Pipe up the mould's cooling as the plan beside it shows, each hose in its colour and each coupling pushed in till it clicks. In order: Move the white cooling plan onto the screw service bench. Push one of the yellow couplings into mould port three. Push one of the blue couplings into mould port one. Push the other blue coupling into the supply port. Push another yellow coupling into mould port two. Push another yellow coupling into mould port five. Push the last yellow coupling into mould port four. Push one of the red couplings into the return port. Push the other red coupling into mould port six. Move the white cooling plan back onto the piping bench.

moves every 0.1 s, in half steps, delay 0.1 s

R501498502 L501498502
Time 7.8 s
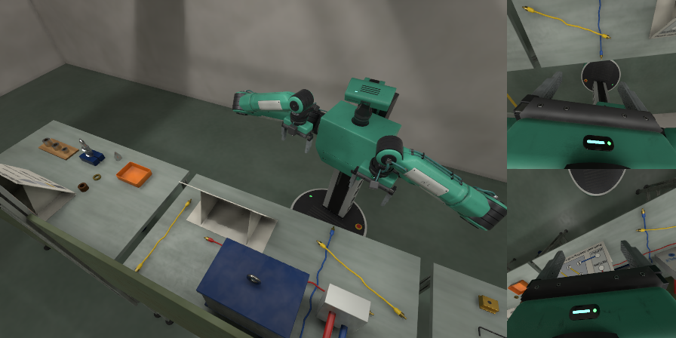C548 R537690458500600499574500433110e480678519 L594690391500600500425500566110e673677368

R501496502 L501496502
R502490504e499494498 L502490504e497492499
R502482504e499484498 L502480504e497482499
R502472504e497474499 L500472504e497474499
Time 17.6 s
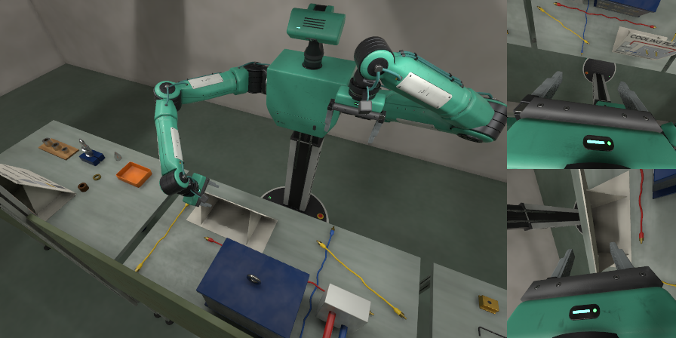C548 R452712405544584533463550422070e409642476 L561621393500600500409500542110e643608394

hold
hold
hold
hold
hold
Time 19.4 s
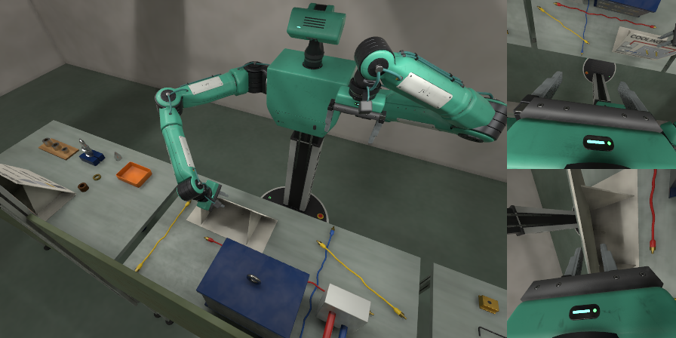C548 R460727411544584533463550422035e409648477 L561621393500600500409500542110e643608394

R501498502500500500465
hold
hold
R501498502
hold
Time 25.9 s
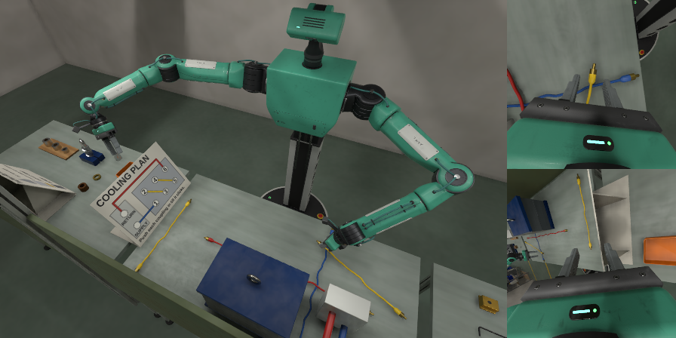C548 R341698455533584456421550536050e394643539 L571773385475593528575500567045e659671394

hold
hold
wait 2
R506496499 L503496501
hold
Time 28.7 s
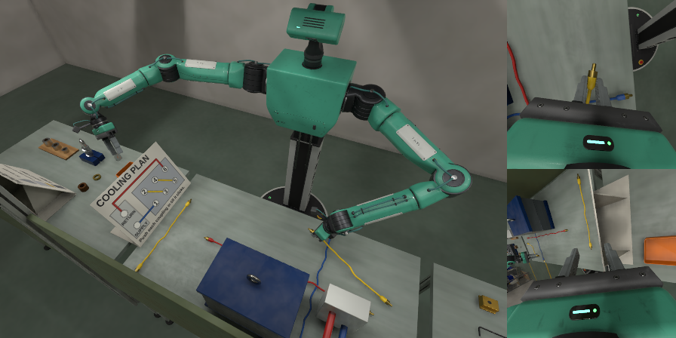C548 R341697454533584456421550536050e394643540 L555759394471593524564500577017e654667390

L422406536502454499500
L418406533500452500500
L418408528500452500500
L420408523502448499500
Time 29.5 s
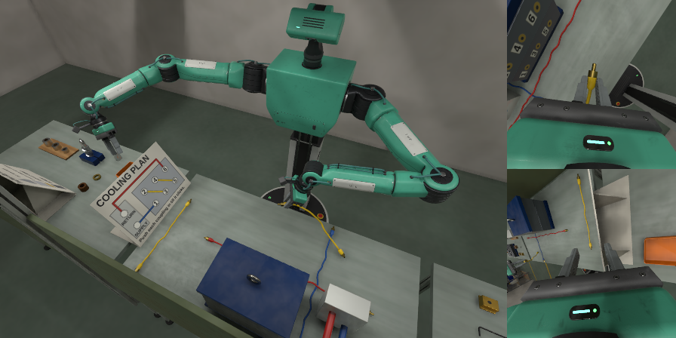C548 R341698454533584456421550536050e394643540 L522721404463593497492500600017e629658379

L463452497500432500500e427484485
L464452494500434500500e426482488
Re498502490 L465450492500434500500e421476490
L467452491500432500500e416474494
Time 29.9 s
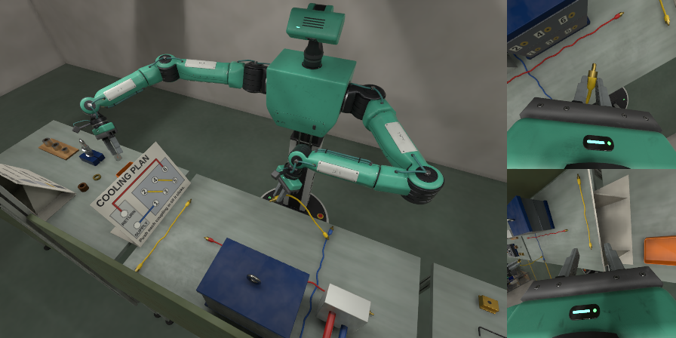C548 R341697454533584456421550536050e394643540 L513710403469593480445500584017e613653377

L466452487500432500500
L460452481500432500500
L459464473500434500500
L472516462500440500500
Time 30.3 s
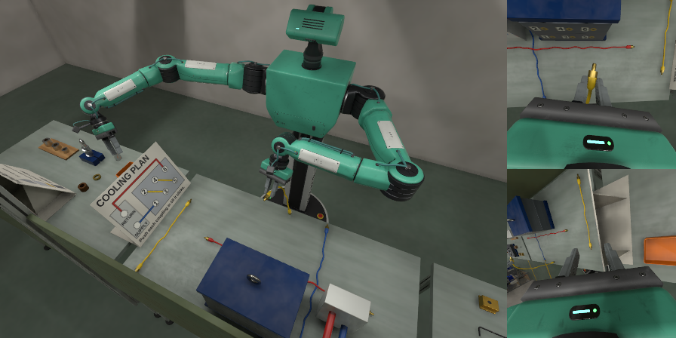C548 R341697454533584456421550536050e394644540 L505700399482593467412500547017e596649377

L493572455500450500500
L514606458498462501500e495558502
L529616467498472501500e506560504
L534620473500482500500e515562504
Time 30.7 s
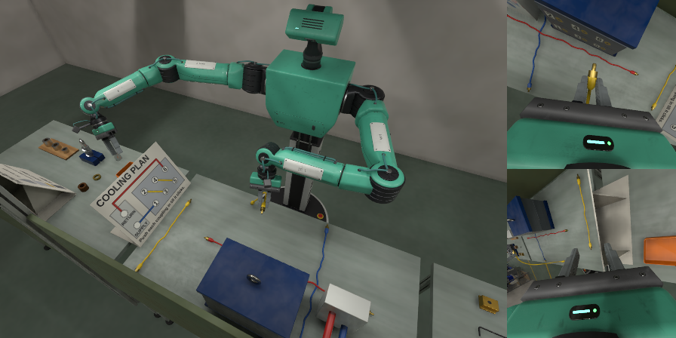C548 R341697454533584456421550536050e394643540 L503716390495593463401500514017e593659378

L532622474501490502500e520564506
L529620471501506502500e532562507
L528618470501522502500e536552508
L527616468501532502500e536546508
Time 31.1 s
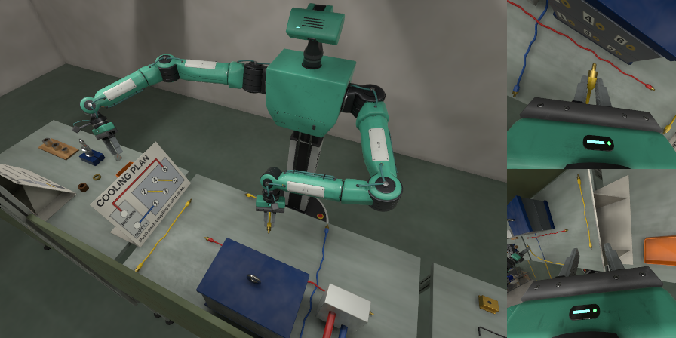C548 R341697454533584456421550536050e394643540 L509743384496593463401500512017e600672379

L523608463499534503500e530540508
L515594460499532503500e519534509
L506576455500528500500
L496554458500520500500
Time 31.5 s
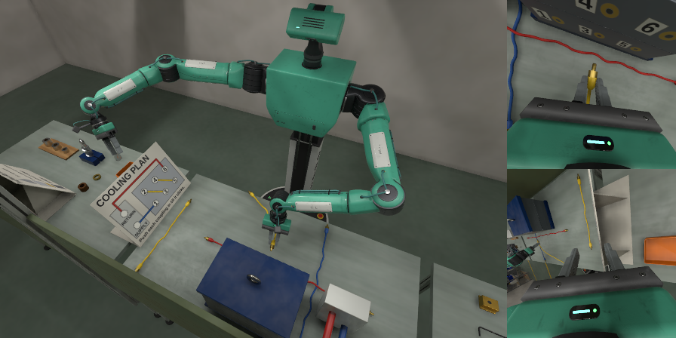C548 R341697454533584456421550536050e394643540 L513765375487593465406500534017e605679381

L489532461499514503500
L494514477
L501502493500502500500
hold
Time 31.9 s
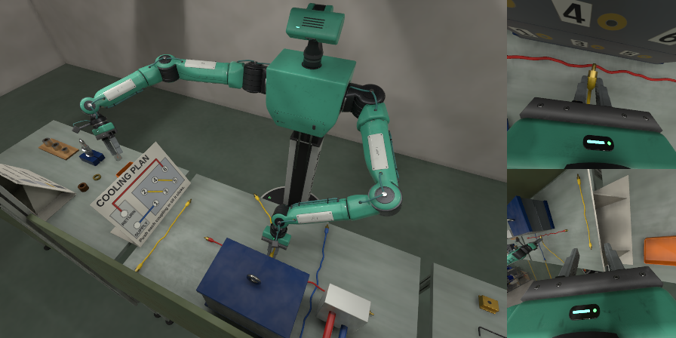C548 R341698454533584456421550536050e394643540 L511772369484593466409500542017e604681382

L503496501
hold
L501498497
L498496490496500502500
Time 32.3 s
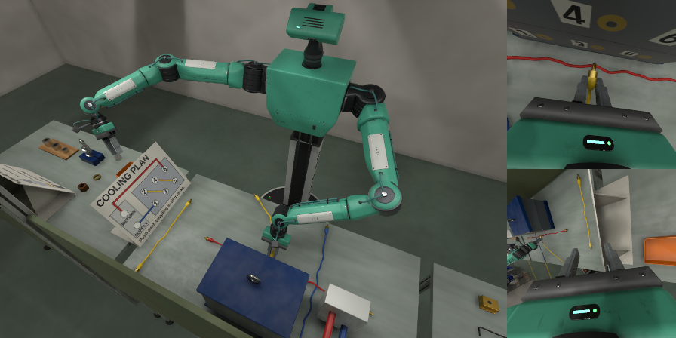C548 R341697454533584456421550536050e394643540 L511772369484593466409500542017e604681382

L495492485495500502500
L494492483495500502500
L494492483
L495494485
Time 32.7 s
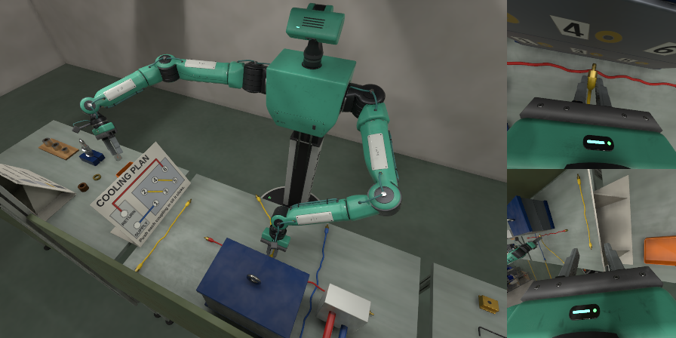C548 R341697454533584456421550536050e394643540 L510771365483591463409500542017e603681382

L497496488498500501500e488494499
L498498490
L498498492
L498498492
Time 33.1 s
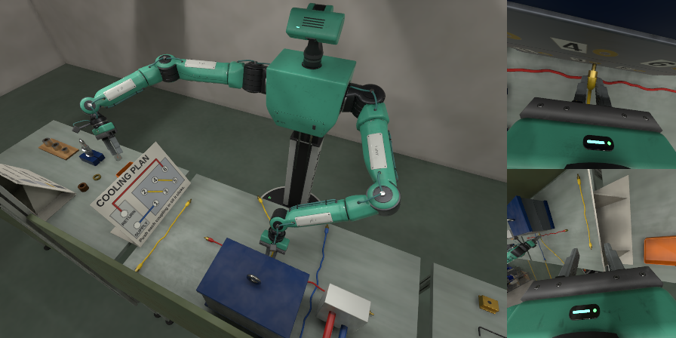C548 R341698454533584456421550536050e394643540 L509770362483591462409500542017e602680381

L498498492
hold
hold
L498496490
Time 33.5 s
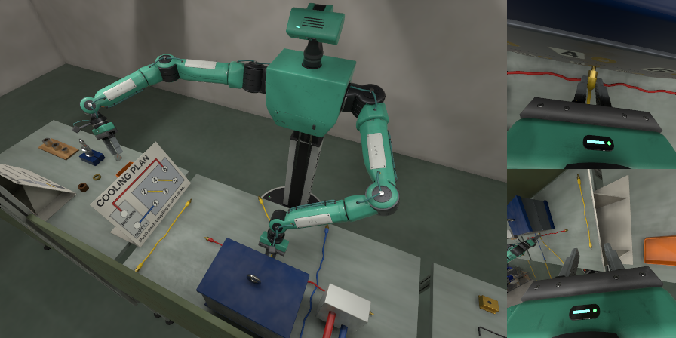C548 R341697455533584456421550536050e394643540 L508770361483591463409500542017e601680381

L494496483
L494496481
L495496480
L495498478
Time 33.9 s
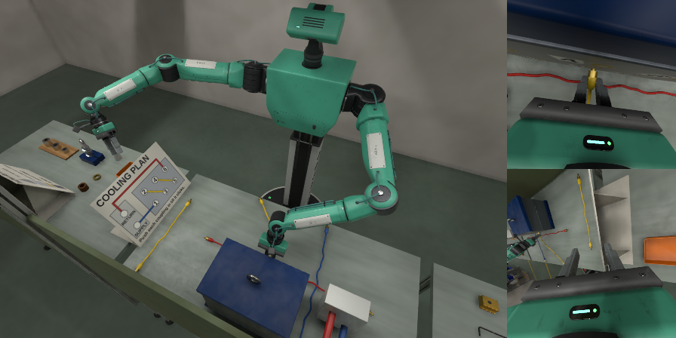C548 R341697455533584456421550536050e394643540 L507770360484592464409500542017e600680382

L495498478
hold
hold
L500496491
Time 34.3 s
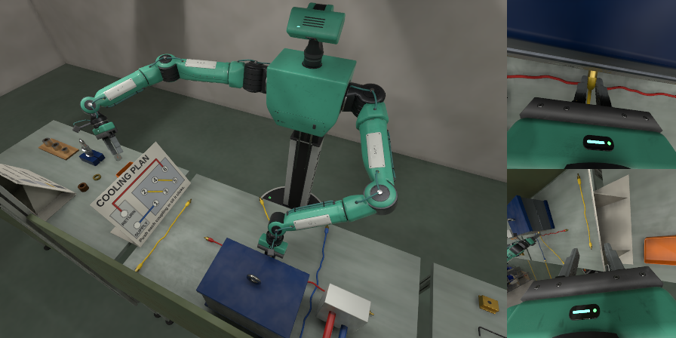C548 R341697455533584456421550536050e394643539 L507770359484592464409500542017e600680382

L504496498
L505496502
L507496506
R504494505500500500500
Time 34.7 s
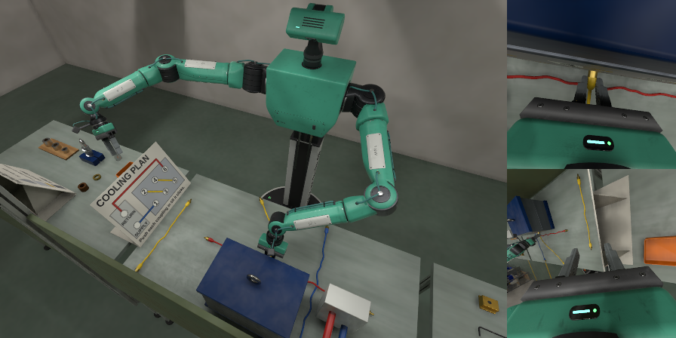C548 R341698454533584456421550536050e394643540 L507771359483591463409500542017e601680381

L505496506
R506496504
hold
L503496503
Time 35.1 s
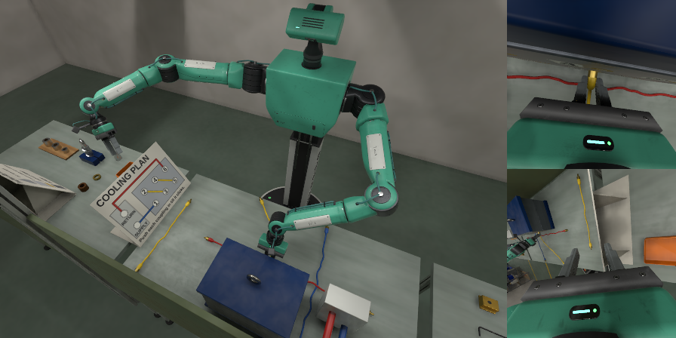C548 R341698454533584456421550536050e394643540 L507771359483591462409500542017e601680382

hold
hold
hold
L503498501
hold
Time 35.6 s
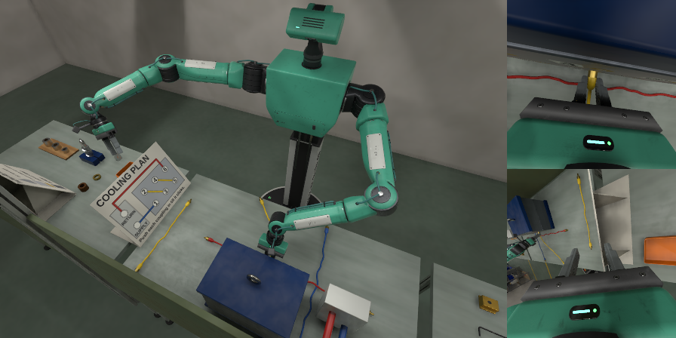C548 R341698454533584456421550536050e394643540 L507771359483591463409500542017e601680382

hold
hold
L503498501500500500518
hold
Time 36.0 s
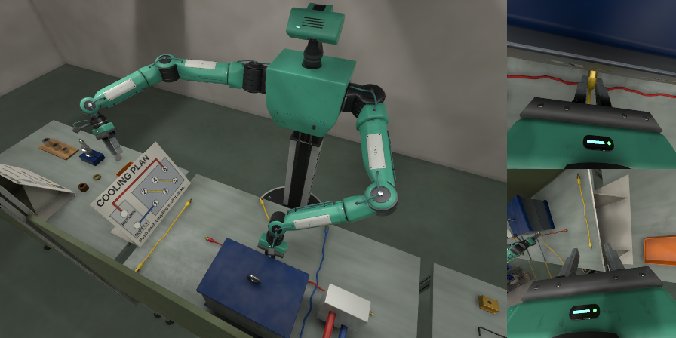C548 R341698454533584456421550536050e394643540 L507771359483591463409500542022e600681382

hold
hold
hold
L513482514
L526454532
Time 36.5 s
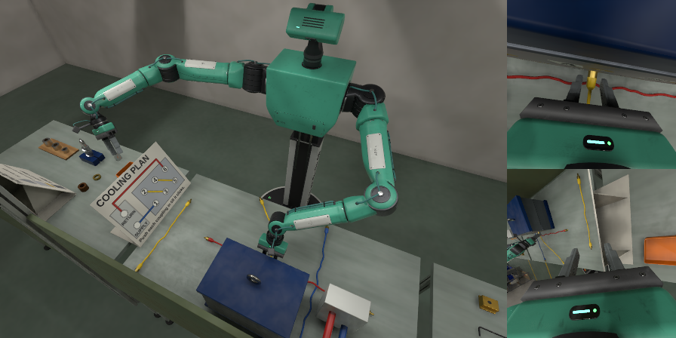C548 R341698454533584456421550536050e394643540 L508769360483591463409500542035e601680381

L548444546501510502500
L570454556500524500500e580464492
L575472554500540500500e584464497
L562488540500554500500e575466501
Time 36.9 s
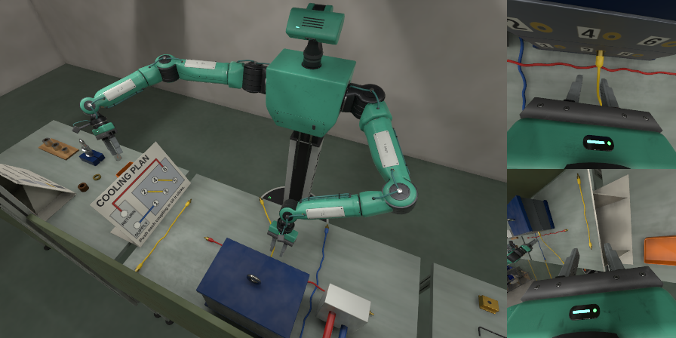C548 R341697455533584456421550536050e394643540 L520760371477591466417500556035e617673380

L551500530502562499500e565468503
L546504528502566499500e554466504
L545504526502566499500e546462503
L545504526500566500505e537462503
